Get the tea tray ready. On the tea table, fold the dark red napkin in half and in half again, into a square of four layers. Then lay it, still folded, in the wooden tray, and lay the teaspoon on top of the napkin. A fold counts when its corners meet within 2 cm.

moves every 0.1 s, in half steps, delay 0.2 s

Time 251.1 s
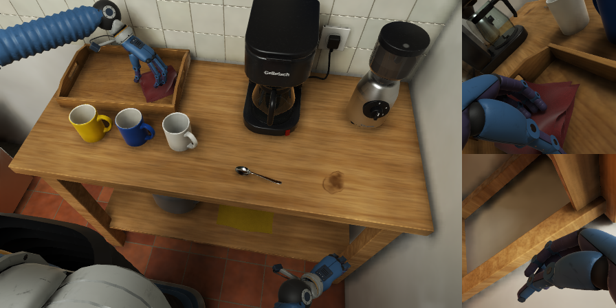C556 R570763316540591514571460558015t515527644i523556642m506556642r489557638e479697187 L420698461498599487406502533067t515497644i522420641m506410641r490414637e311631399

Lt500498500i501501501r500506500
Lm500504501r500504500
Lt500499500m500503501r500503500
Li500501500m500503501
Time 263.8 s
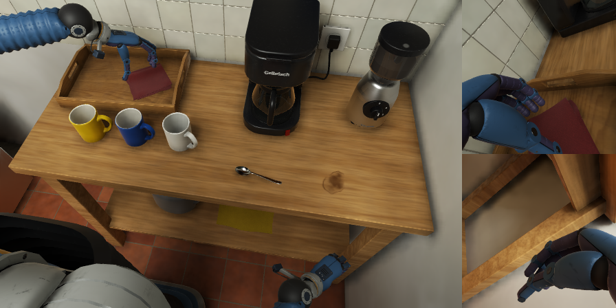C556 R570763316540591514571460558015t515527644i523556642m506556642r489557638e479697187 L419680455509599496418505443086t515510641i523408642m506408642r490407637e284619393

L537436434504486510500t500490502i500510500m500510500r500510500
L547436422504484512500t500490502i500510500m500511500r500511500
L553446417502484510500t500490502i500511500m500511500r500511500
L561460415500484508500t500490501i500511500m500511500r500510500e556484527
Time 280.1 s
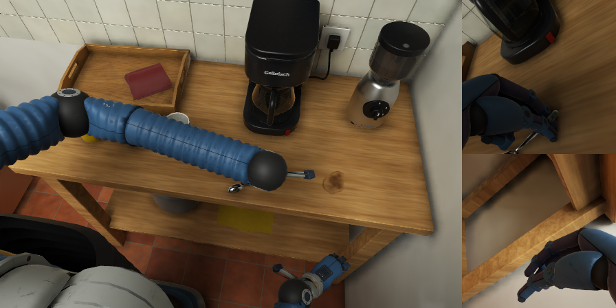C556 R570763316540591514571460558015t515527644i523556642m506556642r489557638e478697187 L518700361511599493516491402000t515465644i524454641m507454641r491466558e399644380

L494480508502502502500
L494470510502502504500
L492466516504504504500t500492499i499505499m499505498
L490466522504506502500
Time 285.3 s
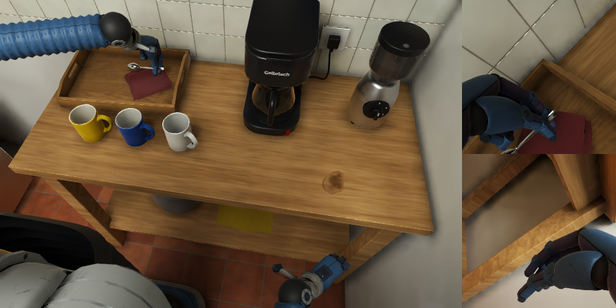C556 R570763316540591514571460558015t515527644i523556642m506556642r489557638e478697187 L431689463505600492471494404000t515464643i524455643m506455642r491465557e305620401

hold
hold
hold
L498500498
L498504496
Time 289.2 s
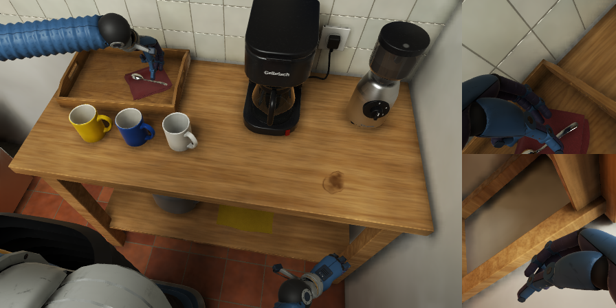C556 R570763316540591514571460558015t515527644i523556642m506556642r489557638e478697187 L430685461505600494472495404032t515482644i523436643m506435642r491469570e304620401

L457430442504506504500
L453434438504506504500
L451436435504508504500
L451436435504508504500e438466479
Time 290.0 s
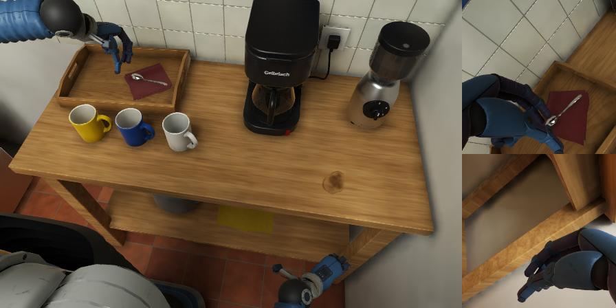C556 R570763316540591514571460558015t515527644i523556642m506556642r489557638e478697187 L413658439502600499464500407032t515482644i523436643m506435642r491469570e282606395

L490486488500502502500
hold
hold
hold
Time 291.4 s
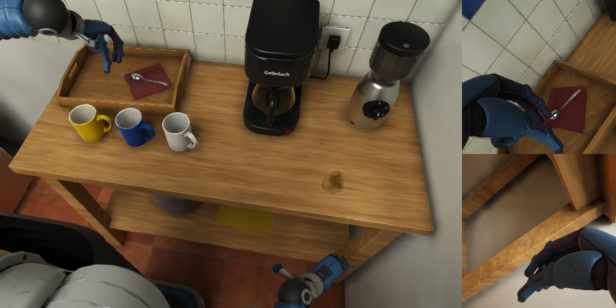C556 R570763316540591514571460558015t515527644i523556642m506556642r489557638e479697187 L409654434500600500462500408032t515482644i523436643m506435642r491469570e277603393

hold
hold
hold
hold
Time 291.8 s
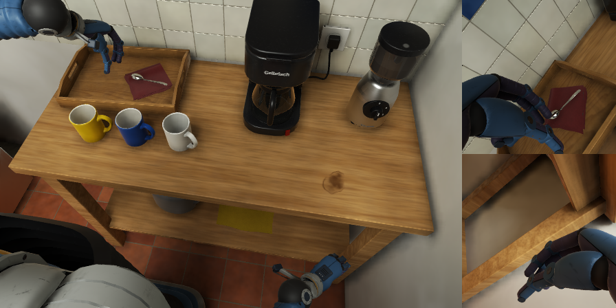C556 R570763316540591514571460558015t515527644i523556642m506556642r489557638e479697187 L409654434500600500462500408032t515482644i523436643m506435642r491469570e277603393

done
